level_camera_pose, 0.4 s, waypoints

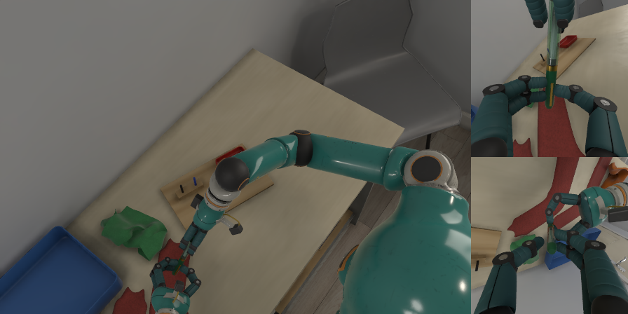R -144 1044 427, -45 84 -31, -34 -48 -81, 16, tips 0 -17 145, 12 16 146, -12 15 146. L -186 1120 404, 5 34 94, 90 40 -19, 7, tips 0 14 129, 12 -11 130, -12 -11 130. Base. Camera 2010, -3 84 54, 100 4 0
R464761357455584469466452419016t500500500i500500500m500500500 L454780351505534594590540481007t500500500i500500500m500500500 B500500500

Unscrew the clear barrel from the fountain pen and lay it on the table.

R464761357456584469468453418006t500505500i500496500m500496500 L454780351505534594590539481000t500488492i500510494m500510495
